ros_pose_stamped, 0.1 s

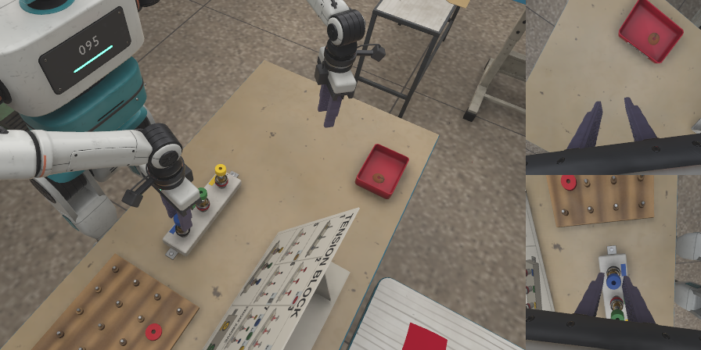R 417 -91 90, 0 0 -100, -99 17 0, 36. L 534 338 130, 0 0 -100, 73 -68 0, 44. Base. Camera 801 -361 915, -30 48 -83, 82 58 3
right_pose: {position: {x: 0.4172, y: -0.0908, z: 0.0899}, orientation: {x: -0.646, y: 0.764, z: -0.001, w: 0.001}}
right_gripper: {position: 0.0360}
left_pose: {position: {x: 0.5343, y: 0.3381, z: 0.1295}, orientation: {x: -0.916, y: -0.401, z: 0.000, w: 0.000}}
left_gripper: {position: 0.0439}
base: {forward: 0.0000, left: 0.0000, turn_left: 0.000}

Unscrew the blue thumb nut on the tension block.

right_pose: {position: {x: 0.4171, y: -0.0909, z: 0.0903}, orientation: {x: -0.645, y: 0.764, z: -0.001, w: 0.001}}
right_gripper: {position: 0.0145}
left_pose: {position: {x: 0.5343, y: 0.3379, z: 0.1298}, orientation: {x: -0.916, y: -0.401, z: 0.000, w: 0.000}}
